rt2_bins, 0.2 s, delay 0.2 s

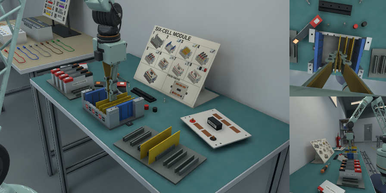R 303 -566 84, 0 0 -100, -100 -3 0, 2. Camera -680 3 668, 71 -53 -46, -60 -80 0

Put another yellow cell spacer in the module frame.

0 128 128 128 128 128 128 255
